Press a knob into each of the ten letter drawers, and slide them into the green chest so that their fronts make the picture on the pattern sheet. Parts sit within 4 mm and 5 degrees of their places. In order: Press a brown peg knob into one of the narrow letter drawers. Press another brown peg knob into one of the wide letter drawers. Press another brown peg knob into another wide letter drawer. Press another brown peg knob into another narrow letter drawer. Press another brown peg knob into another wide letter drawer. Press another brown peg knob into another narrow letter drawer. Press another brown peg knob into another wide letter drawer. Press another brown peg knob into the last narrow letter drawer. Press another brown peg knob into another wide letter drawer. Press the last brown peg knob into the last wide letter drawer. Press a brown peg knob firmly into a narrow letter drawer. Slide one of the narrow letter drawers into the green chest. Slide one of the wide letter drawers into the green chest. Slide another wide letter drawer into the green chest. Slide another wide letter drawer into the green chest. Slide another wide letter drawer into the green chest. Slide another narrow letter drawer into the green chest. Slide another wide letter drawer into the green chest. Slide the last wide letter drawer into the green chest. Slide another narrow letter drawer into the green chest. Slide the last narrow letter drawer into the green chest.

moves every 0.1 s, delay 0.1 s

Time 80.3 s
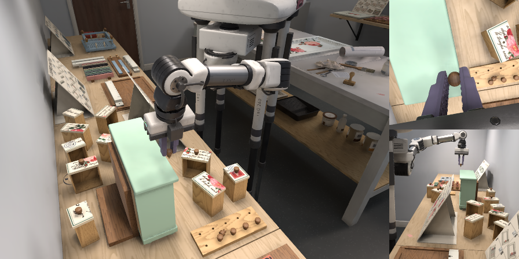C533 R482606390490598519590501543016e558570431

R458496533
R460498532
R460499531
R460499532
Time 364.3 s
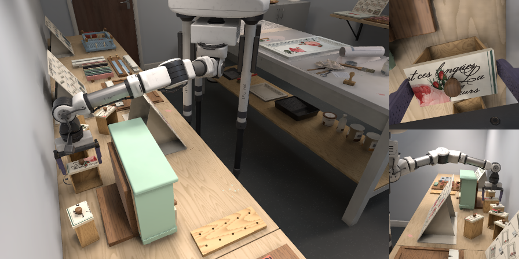C533 R404656430501600499411501454110e484583467

hold
hold
R500500500500500500460
R501500500500500500460
R500500500500500500460
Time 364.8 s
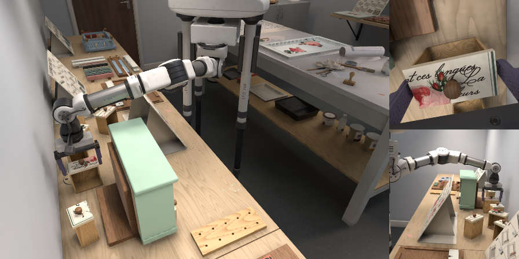C533 R404656430501600499411501454110e484583467

R500499500500500500460
R500500500500500500490
R500500500500500500490
R500500500500500500490
hold
R501499500
R501498500
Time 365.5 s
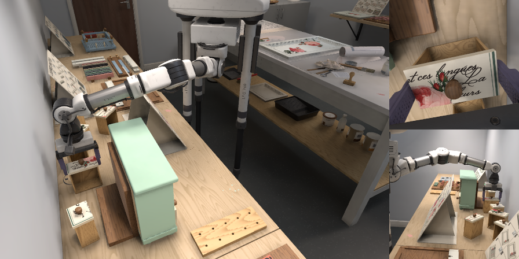C533 R404656429501600499411501454100e485583467

R500497500
R499495500
R498492500
R500491501
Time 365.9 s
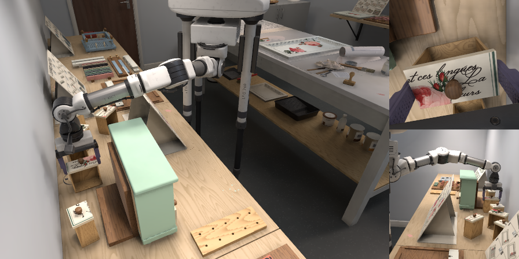C533 R404655429501600499411501454100e485583467

R501490501
R501489500
R500488501
R500489501
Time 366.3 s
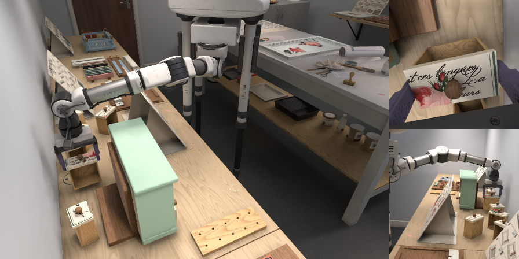C533 R404650430501600499411501454100e485581467

R501490500
R501490500
R500491499
R499494500
